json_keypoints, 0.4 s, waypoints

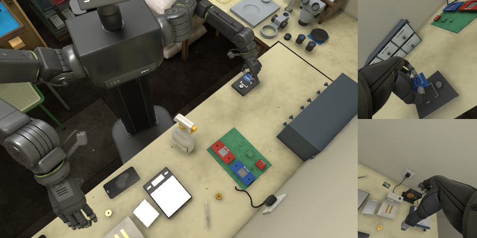R 514 -240 1283, 0 0 -100, 100 0 0, 81, tips 13 -10 103, 18 89 104, 3 89 105, -11 90 102, -24 88 86. L 202 524 909, 0 0 -100, -97 -26 0, 19, tips 14 -17 91, 14 -60 92, 5 -38 53, -8 -35 47, -18 -35 43. Base. Camera 683 -76 1903, -39 19 -90, 44 90 0
{"right": {"points": [514.0, -240.6, 1403.0, 463.4, -240.5, 1283.1, 564.0, -240.4, 1282.8], "thumb": [12.5, -10.3, 103.3], "index": [17.8, 89.0, 104.3], "middle": [3.3, 89.5, 105.3], "ring": [-10.5, 89.9, 102.2], "little": [-23.7, 87.8, 85.8]}, "left": {"points": [202.4, 524.7, 1028.6, 183.4, 519.1, 908.6, 221.4, 529.3, 908.6], "thumb": [13.7, -16.9, 90.9], "index": [13.9, -60.2, 92.0], "middle": [5.3, -37.8, 52.9], "ring": [-8.0, -35.2, 47.2], "little": [-18.3, -35.0, 43.1]}, "base": [0.0, 0.0, 0.000]}

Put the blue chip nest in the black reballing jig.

{"left": {"points": [191.4, 536.3, 1027.1, 179.4, 532.7, 907.1, 203.0, 539.1, 907.1], "thumb": [13.7, -23.2, 88.7], "index": [15.1, -52.1, 89.2], "ring": [-8.1, -34.4, 47.8], "little": [-18.1, -35.1, 43.1]}}
